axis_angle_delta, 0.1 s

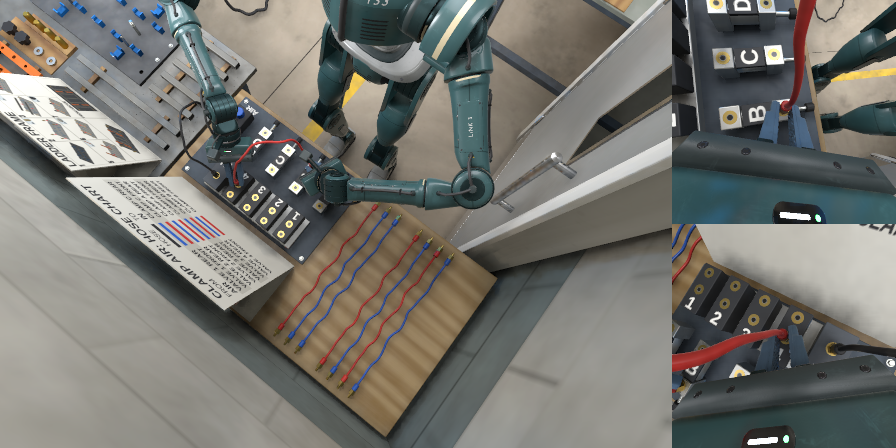R 540 -58 85, 48 40 -78, 65 -76 0, 14. L 379 76 63, -20 -57 -80, -94 33 0, 14. Base. Camera 640 366 1208, -15 -12 -98, -62 79 0

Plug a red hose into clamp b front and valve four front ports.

right position: -0.1 -0.1 -0.8; rotation: -0.73 0.66 -0.18 0.4; gripper: 0.0
left position: -0.1 0.0 0.3; rotation: -0.82 0.54 -0.19 0.5; gripper: 0.0
base: 0.0 0.0 0.0
